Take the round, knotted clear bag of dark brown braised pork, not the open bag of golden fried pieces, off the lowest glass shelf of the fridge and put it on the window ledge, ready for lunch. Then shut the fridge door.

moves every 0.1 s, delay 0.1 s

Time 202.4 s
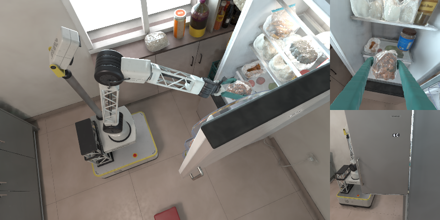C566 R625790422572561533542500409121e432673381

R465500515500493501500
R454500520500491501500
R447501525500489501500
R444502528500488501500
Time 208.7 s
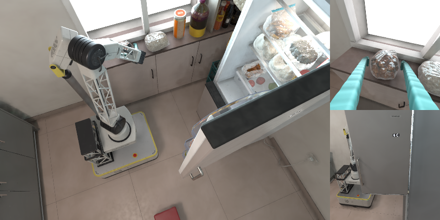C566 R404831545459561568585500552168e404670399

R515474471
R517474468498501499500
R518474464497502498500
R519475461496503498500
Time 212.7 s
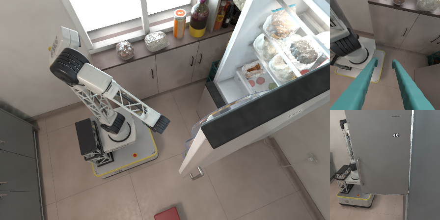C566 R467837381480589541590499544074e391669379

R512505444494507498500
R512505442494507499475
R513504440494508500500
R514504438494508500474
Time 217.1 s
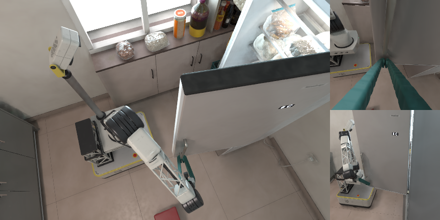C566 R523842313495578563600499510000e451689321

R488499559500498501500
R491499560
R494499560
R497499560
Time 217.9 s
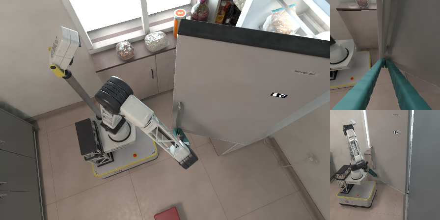C566 R517842363492579561599502512000e440678350

R513499560502503499500
R516499559503503498500
R518499557503504498500
R522499556504505498500
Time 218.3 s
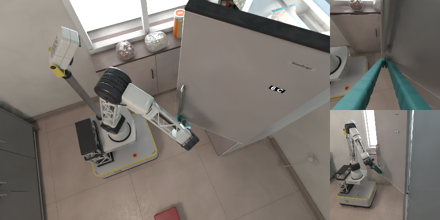C566 R521842389493578562600502510000e438676360

R525499556504505498500
R528499554503505498500
R530499553503506498500
R533499552504506498500
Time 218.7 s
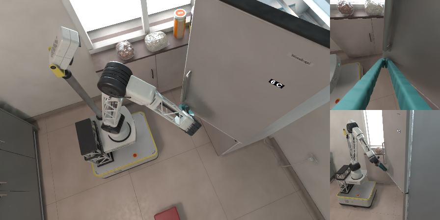C566 R531842412497577563600501504000e440676367

R536499550504506499500
R539499548503506499500
R540499546503506498500
R541499543503506498500
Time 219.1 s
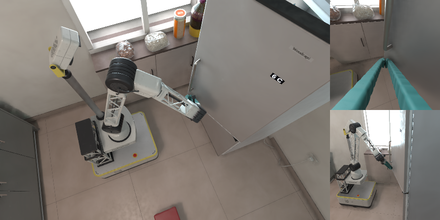C566 R545842434501576565600501497000e447677374

R540499538503506498500
R538500533503505498500
R535499529502505498500
R534499525502504498500
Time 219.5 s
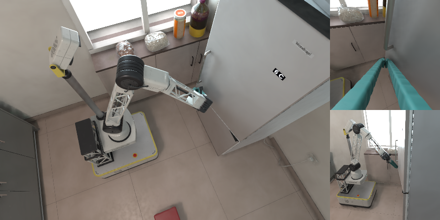C566 R560842451505575565600501491000e456680380

R531499522502504498500
R528499518
R524499516501503498500
R518500512
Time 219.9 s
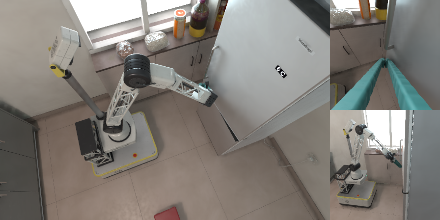C566 R573842460509575566599500487000e463683384

R512499509
R507500504
hold
R501500500500501499500
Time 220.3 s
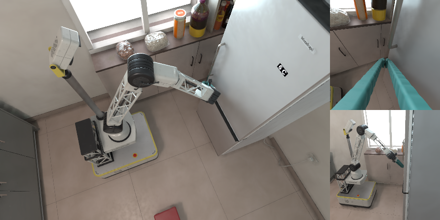C566 R579842464510575566599499485000e466685385

hold
hold
R499500499500500500514
R493498495499501500511
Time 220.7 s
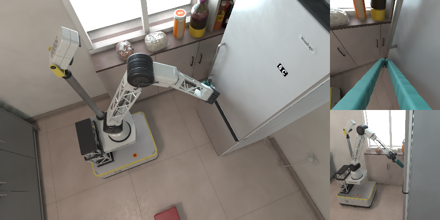C566 R579842464511575565599498485000e466685385

R487496491498501501537
R478493485496502501500
R471492480495503502540
R465490476494503502540
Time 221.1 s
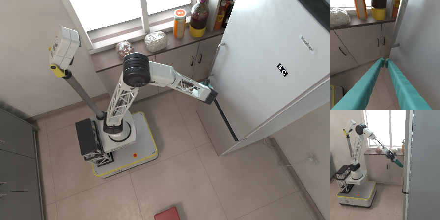C566 R574841460512576563598499483010e459682384

R464491475493503503540
R464490477492502503540
R468491479493502503540
R476494484494502502540
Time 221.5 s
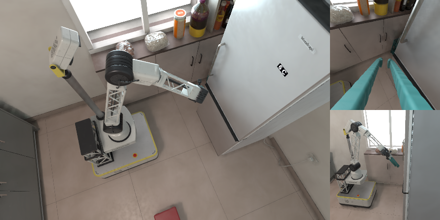C566 R559837450514582556598499478031e441675382

R484496489496501502540
R492498495497500502540
R498500498499499501540
R500500500499499501533
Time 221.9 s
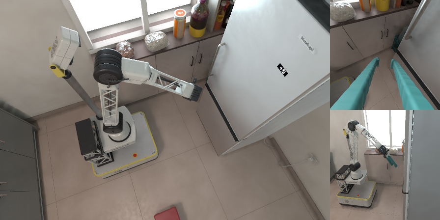C566 R551835445513585551597499475067e431673382

hold
R500499501500500500500
hold
hold
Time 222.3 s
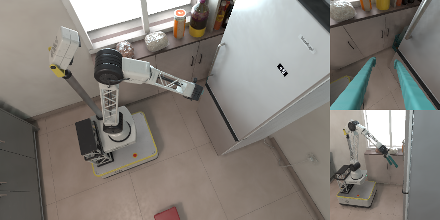C566 R551835445513585551597500476100e432673382

hold
hold
hold
hold
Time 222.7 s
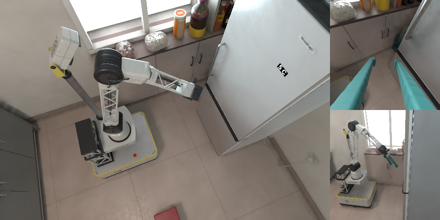C566 R551835445513585551597500476100e432673382

hold
hold
hold
hold
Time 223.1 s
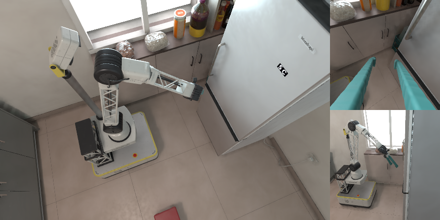C566 R551835445513585551597500476100e432673382

hold
hold
hold
hold
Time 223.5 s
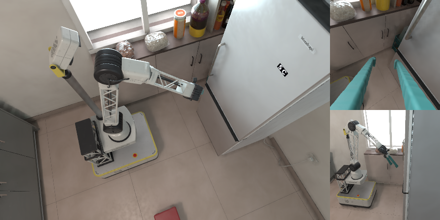C566 R551835445513585551597500476100e432673382

hold
hold
hold
hold
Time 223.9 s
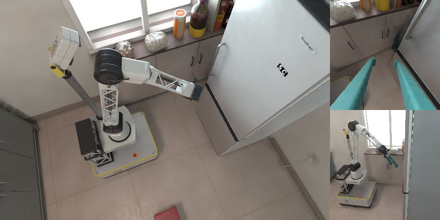C566 R551835445513585551597500476100e432673382

done
